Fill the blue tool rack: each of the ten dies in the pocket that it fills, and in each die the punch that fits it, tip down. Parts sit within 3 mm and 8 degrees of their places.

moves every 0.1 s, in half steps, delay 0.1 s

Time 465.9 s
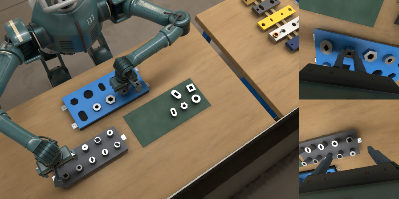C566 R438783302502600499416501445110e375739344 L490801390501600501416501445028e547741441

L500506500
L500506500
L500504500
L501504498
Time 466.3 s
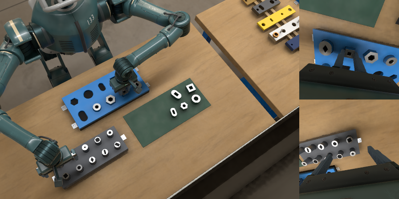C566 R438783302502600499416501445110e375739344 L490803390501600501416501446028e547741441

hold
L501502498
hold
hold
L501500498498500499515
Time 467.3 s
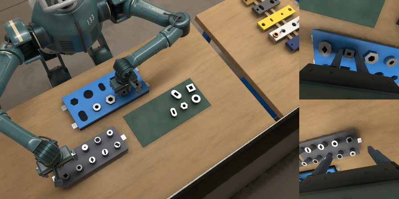C566 R438783302502600499416501445110e375739344 L490803390501600501416501445038e547742440

L502482501
L512466496
L526458488
L551470480500504500500
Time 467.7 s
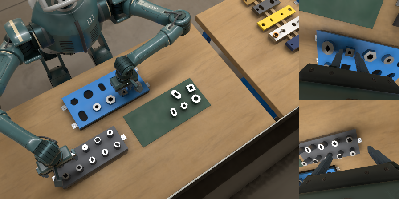C566 R438783302502600499416501445110e375739344 L492798389501600500416501445038e547740441

L572488472500510500500
L584498468500512500500
L584500468500512500500e510504521
L583500470500512500500
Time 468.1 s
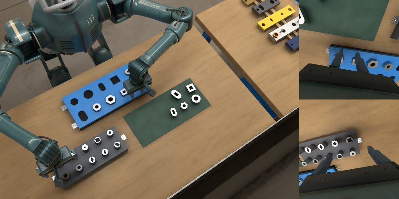C566 R438783302502600499416501445110e375739344 L507796384501600501413501451038e550740446

L583498470500512500500
L584500468498512499500
L584500468498512499500
L584500468498512499500
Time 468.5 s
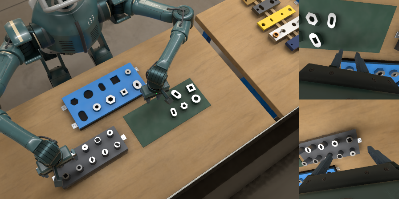C566 R438783302503600499416501445110e375739344 L524795377500600500409501459038e551742449

L583502467499510497500
L579512469499510497500
L572524472500510500500
L547542482
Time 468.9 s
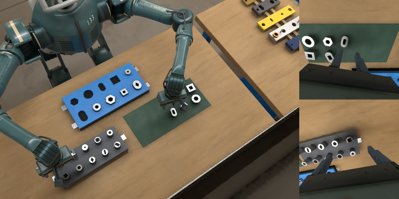C566 R438783302502600499416501445110e375739344 L541797371501600500406501466038e551744447

L520554491
L504546498
L500530500
hold
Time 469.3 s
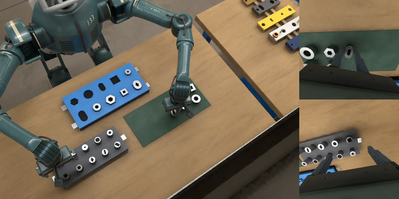C566 R438783302502600499416501445110e375739344 L546806369501600500405501468038e550749445

hold
L500500500
hold
L500500500500500500463
hold
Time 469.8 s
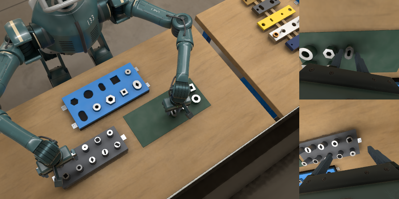C566 R438783302502600499416501445110e375739344 L546807369501600500405501468036e550749445

hold
L498500499
hold
hold
L500492500
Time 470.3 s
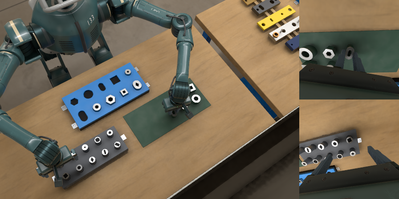C566 R438783302502600499416501445110e375739344 L546807369501600500405501468024e550749445

L500480500e500482500
L498458499
L494442501
L473446509
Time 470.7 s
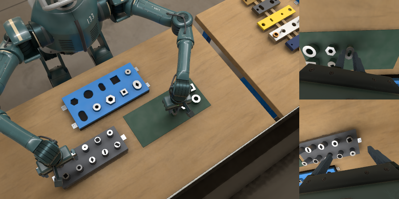C566 R438783302502600499416501445110e375738344 L545801369501600500405501468024e550746445

L450454518500498500500
L430474524501494498500
L422490526500492500500
L418500528500492500500
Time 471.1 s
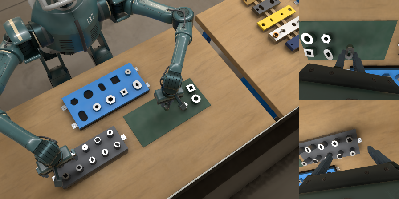C566 R438783302502600499416501445110e375738344 L534794373502600500406502465024e551742447

L419500531502492501500
L417500530502492501500
L418500528500492500500e492488495
L418500528500492500500
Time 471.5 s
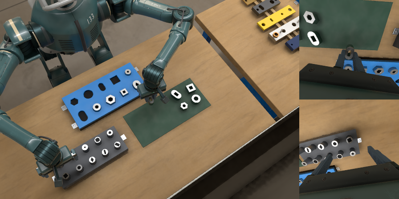C566 R438783302502600499416501445110e375738344 L517794379502600500408502460024e551741447

L420498529502492501500
L418496528501492503500
L416500527500492500500
L415500529500492500500
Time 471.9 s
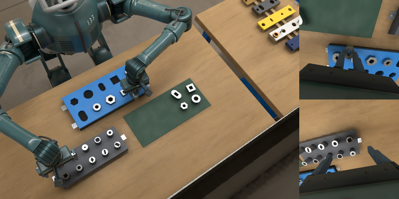C566 R438783302503600499416501445110e375739344 L499794385501600500411501454024e548739445

L415500529502492501500
L418500528502492501500e473484464
L416502527500492500500
L415500529500492500500
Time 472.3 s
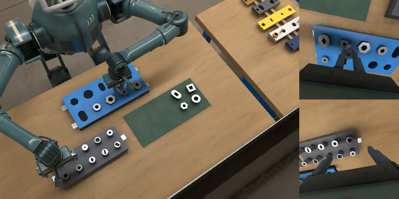C566 R438783302502600499416501445110e375739344 L482794391502600501414502449024e543736437

L421502528499494502500
L436512523
L452524517
L473526509
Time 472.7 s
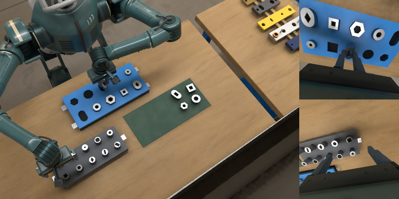C566 R438783302502600499416501445110e375739344 L466796397502600500416502446024e536734429

L491522504
L500512500e498500499
hold
hold
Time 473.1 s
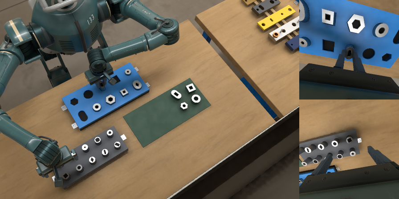C566 R438783302502600499416501445110e375739344 L464800397501600501416501446024e534735427

L500500500
hold
L499500502500498500500
L498500503
L498502503500498500500
L499504502
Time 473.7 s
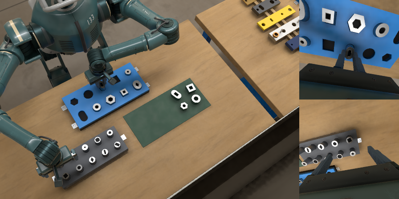C566 R438783302502600499416501445110e375739344 L464800398501600501416501445024e534735427

L500504500
L500504500
L500506500
hold
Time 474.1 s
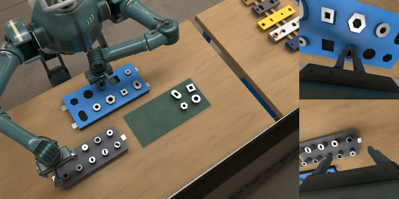C566 R438783302502600499416501445110e375739344 L464801398501600500417501445024e534736426

L502504501
L502504501
L502506501
L502506501
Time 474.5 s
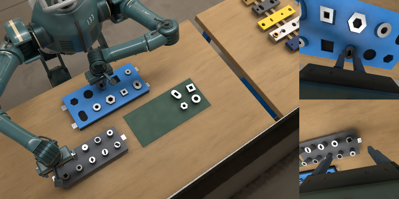C566 R438783302502600499416501445110e375739344 L464802398501600500417501445024e534737426

L502506501
L502504501
hold
hold
L502502501501500498520
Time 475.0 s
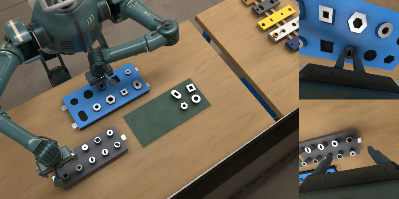C566 R438783302502600499416501445110e375739344 L464803398501600500417501445024e534737426

hold
hold
hold
hold
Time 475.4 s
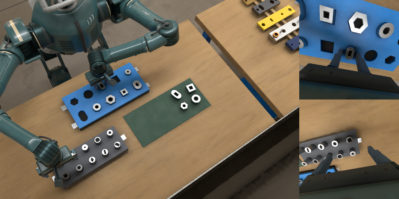C566 R438783302502600499416501445110e375739344 L464804398501600501417502445044e534737426

hold
L500494500
L500486500
L506474499
L517460499
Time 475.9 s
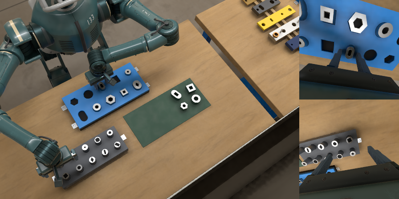C566 R438783302502600499416501445110e375739344 L464802398502600501417502445044e534736426

L540464497500498500500
L564480496500494500500
L580494494502492501500
L585500493502490501500
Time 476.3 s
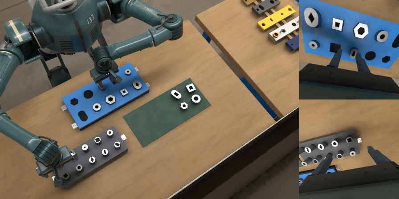C566 R438783302503600499416501445110e375739344 L472796397501600500418501443044e539735433

L587500494500490500500
L586500495499490497500e534504558
L587502494501490498500
L586500491500488500500
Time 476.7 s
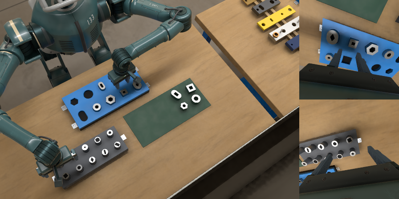C566 R438783302502600499416501445110e375739344 L490796396501600501422501438044e548737445

L588500492500488500500
L587500494501490498500
L587500494501490498500
L587498494500490500500
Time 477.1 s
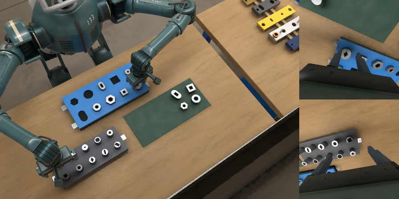C566 R438783302503600499416501445110e375739344 L509796394501600502427502432044e553740456

L587498494498488499500e511502535
L587500494498488499500
L587500494501490498500
L586500495501490498500
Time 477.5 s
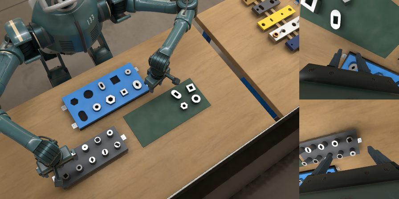C566 R438783302503600499416501445110e375739344 L527795393501600501433501426044e556741463

L584504494500490500500
L581516495
L562532496500496500500
L530550498
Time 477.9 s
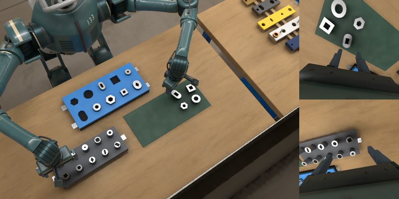C566 R438783302502600499416501445110e375739344 L546797392500600502438502422044e557743466

L511552498
L501540498
L500520500
hold
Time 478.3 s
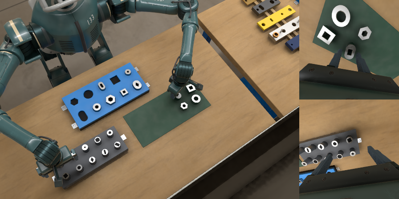C566 R438783302502600499416501445110e375739344 L550806391500600502438502421044e558747466

hold
L498500499
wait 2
L500500500500500500460
L500500500500500500460
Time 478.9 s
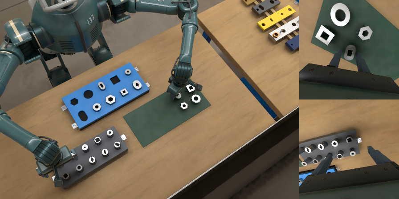C566 R438783302502600499416501445110e375739344 L550807391501600502438502421044e558748466

L500500500500500500460
L500500500500500500465
hold
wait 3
L500490500
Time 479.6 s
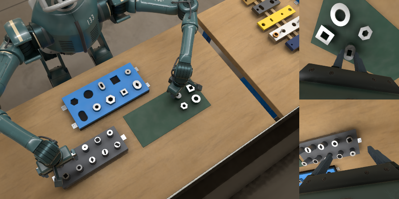C566 R438783302502600499416501445110e375739344 L549807391501600502438502421030e558748466

L500478500e497484501
L501456498
L495440497
L470442491
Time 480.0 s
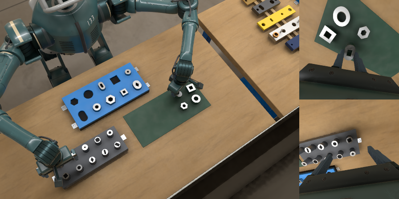C566 R438783302502600499416501445110e375740344 L550801391500600502438502421030e557745467

L444456483
L426476479501504498500
L418490476500508500500
L413498476500510500500
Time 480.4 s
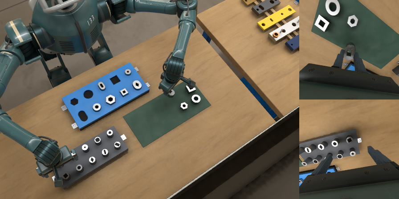C566 R438783302502600499416501445110e375740344 L535794387501600502436502423030e555741460

L412500477500510500500
L413500476500508500500e481488452
L413500476499508502500
L413500476499510502500
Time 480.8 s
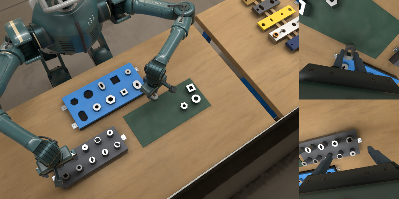C566 R438783302502600499416501445110e375740344 L519794382501600502432502427030e552740452

L413500476500510500500
L416498475500508500500
L415498477499508502500
L415500477499508502500e461490446
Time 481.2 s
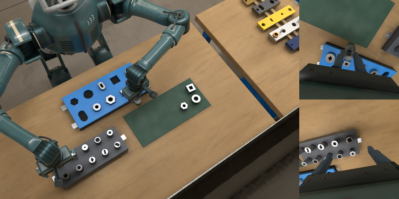C566 R438783302502600499416501445110e375739344 L501794377501600502427502431030e546738440

L413500476500510500500
L413498473498510499500
L413500473498508499500
L415500474499508502500
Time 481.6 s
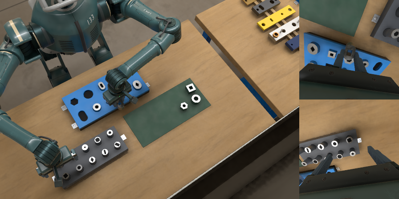C566 R438783302502600499416501445110e375739344 L482794372502600501423502436030e536737428

L413498476499510502500
L415498474500508500500
L415500474500508500500
L415500474500508500500
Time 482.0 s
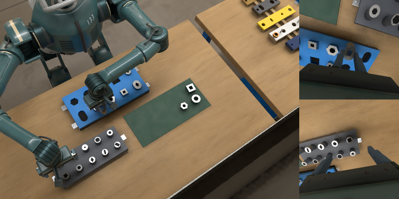C566 R438783302502600499416501445110e375739344 L464794367502600502419502441030e523737418

L418500476497508501500
L432510480e441500474
L450524485
L474528493
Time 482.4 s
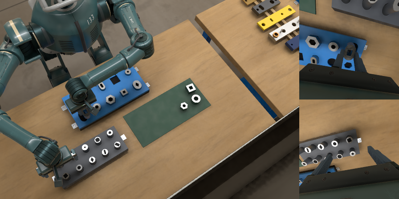C566 R438783302502600499416501445110e375739344 L448796362502600501417502445030e509737410

L491524499
L500512500
hold
hold
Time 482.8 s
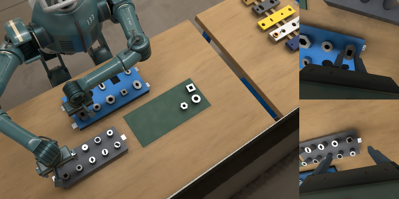C566 R438783302502600499416501445110e375739344 L446800362501600500417501445030e506740409

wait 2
L499500502
L496502502
L496504502
L499504502
L500504500
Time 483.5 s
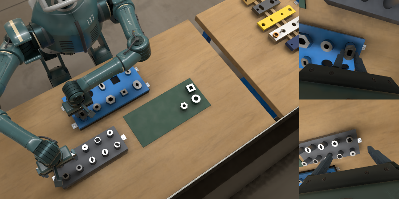C566 R438783302502600499416501445110e375739344 L446801362501600500417501445030e506740408

L500504500
L500504500
L501504503
L501504503
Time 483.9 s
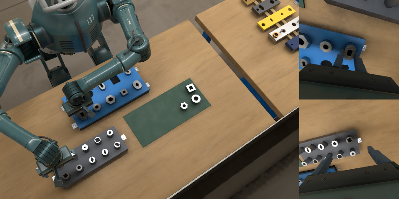C566 R438783302502600499416501445110e375739344 L446802362501600500417501445030e506740408

L500506500
L500506500
L500504500
L500502500
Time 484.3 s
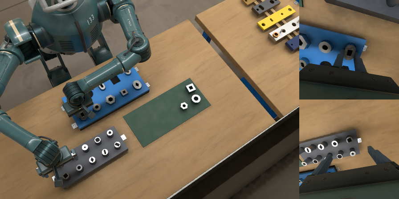C566 R438783302502600499416501445110e375739344 L446803362501600500417501445030e506741408

hold
hold
L500502500500500500515
hold
hold
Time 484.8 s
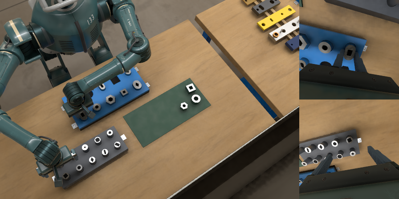C566 R438783302502600499416501445110e375739344 L446803362501600501417501445035e506741408

hold
L500496500
L500486500
L508472503
